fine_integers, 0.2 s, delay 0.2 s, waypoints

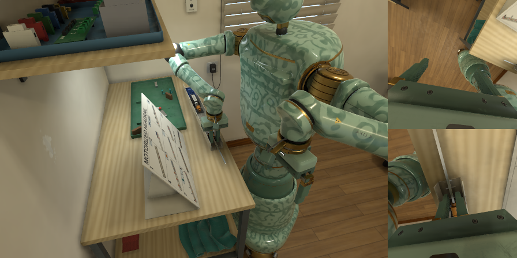R 290 -66 31, 1 1 -100, 99 -14 1, 16. L 310 385 247, 0 1 -100, 0 -100 -1, 110. Base. Camera 641 678 735, -26 -75 -61, -93 37 -6
28970,-6594,3143,-23716,-20570,-247,1591,31035,38483,24711,-31341,-1,-7,11000,0,0,0

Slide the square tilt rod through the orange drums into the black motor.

29215,-4683,3103,-23678,-20670,-279,1594,30966,38513,24665,-31410,-12,12,11000,3,2,1
